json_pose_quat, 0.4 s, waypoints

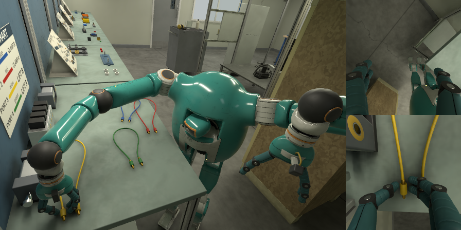R 642 -270 17, 0 0 -100, -83 56 0, 18, tips 0 -17 146, 12 18 147, -12 18 147. L 398 269 244, 0 0 -100, 0 -100 0, 126, tips 0 75 145, 12 -74 147, -12 -74 147. Base. Camera 832 130 629, -79 -31 -53, -43 89 12
{"right": {"position": [0.642, -0.270, 0.017], "rotation": [0.001, -0.468, 0.883, 0.000], "gripper": 0.018, "thumb": [0.000, -0.017, 0.146], "index": [0.012, 0.018, 0.147], "middle": [-0.012, 0.018, 0.147]}, "left": {"position": [0.398, 0.269, 0.244], "rotation": [0.000, 1.000, 0.000, 0.001], "gripper": 0.126, "thumb": [0.000, 0.075, 0.145], "index": [0.012, -0.074, 0.147], "middle": [-0.012, -0.074, 0.147]}, "base": [0.000, 0.000, 0.000]}

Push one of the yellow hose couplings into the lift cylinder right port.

{"right": {"position": [0.643, -0.270, 0.016], "gripper": 0.000, "thumb": [0.000, -0.015, 0.145], "index": [0.012, 0.009, 0.147], "middle": [-0.012, 0.014, 0.147]}}
